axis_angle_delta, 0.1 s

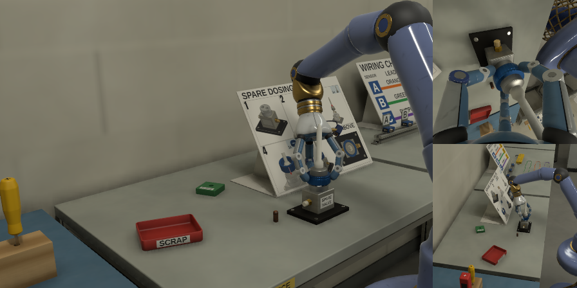R 388 -265 89, -24 36 -90, -50 75 43, 49, tips 0 -27 145, 32 16 146, -30 17 146. Camera 57 733 443, 50 -83 -25, -86 -51 -4

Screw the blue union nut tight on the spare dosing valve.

position: -0.2 -0.1 0.0; rotation: -0.02 -0.02 -1.00 15.7; gripper: 3.4; thumb: 0.0 1.0 -0.4; index: -2.3 -1.1 -0.9; middle: 2.2 -1.2 -0.9
